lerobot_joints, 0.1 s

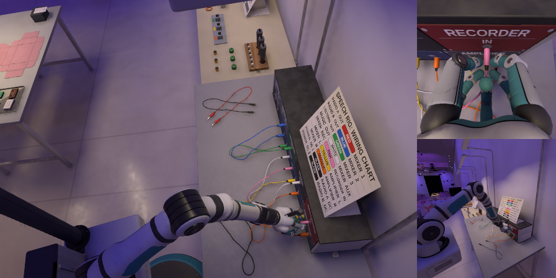R joints -12 57 96 -129 19 -68, 751 87 974, 66 -12 -74, -70 -47 -54, 23, tips 0 -24 147, 23 -8 147, 8 11 145, 12 -17 93, -12 -4 145. Torso joints 876. Base. Camera 460 -197 2225, 2 54 -84, 96 -24 -13
{"j1.pos": -12.4, "j2.pos": 56.7, "j3.pos": 96.1, "j4.pos": -129.3, "j5.pos": 19.3, "j6.pos": -67.9, "grip.pos": 15, "thumb_x.pos": 0.0, "thumb_y.pos": -24.5, "thumb_z.pos": 146.9, "index_x.pos": 22.9, "index_y.pos": -7.9, "index_z.pos": 146.6, "middle_x.pos": 7.6, "middle_y.pos": 10.7, "middle_z.pos": 144.7, "ring_x.pos": 12.4, "ring_y.pos": -17.2, "ring_z.pos": 92.9, "little_x.pos": -12.1, "little_y.pos": -3.9, "little_z.pos": 144.9, "t1.pos": 876.2, "forward.pos": 0.0, "left.pos": 0.0, "turn_left.pos": 0.0}

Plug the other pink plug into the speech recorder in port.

{"j1.pos": -12.4, "j2.pos": 56.7, "j3.pos": 96.1, "j4.pos": -129.3, "j5.pos": 19.3, "j6.pos": -68.0, "grip.pos": 11, "thumb_x.pos": 0.0, "thumb_y.pos": -24.7, "thumb_z.pos": 146.8, "index_x.pos": 22.7, "index_y.pos": -7.8, "index_z.pos": 146.6, "middle_x.pos": 1.6, "middle_y.pos": 1.7, "middle_z.pos": 139.7, "ring_x.pos": 11.9, "ring_y.pos": -16.7, "ring_z.pos": 93.0, "little_x.pos": -1.1, "little_y.pos": -0.9, "little_z.pos": 138.9, "t1.pos": 876.2, "forward.pos": 0.0, "left.pos": 0.0, "turn_left.pos": 0.0}
